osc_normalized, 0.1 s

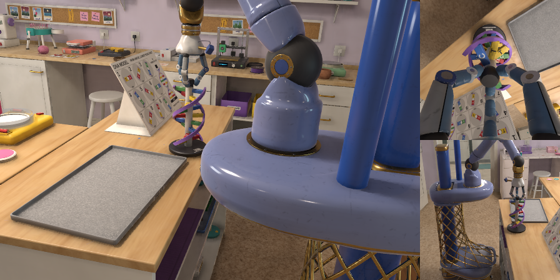R 370 -373 1005, 0 0 -100, 90 43 0, 24, tips 0 -20 146, 17 10 146, -17 11 146. Base. Camera 84 736 1270, 17 -91 -38, -98 -20 4

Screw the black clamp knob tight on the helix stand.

[0.001, 0.000, -0.002, 0.000, -0.002, -0.328, 0.87, 0.000, 0.000, 0.000, 0.000, 0.000, 0.000, 0.000, 0.000, 0.000, 0.000, 0.000, 0.000]
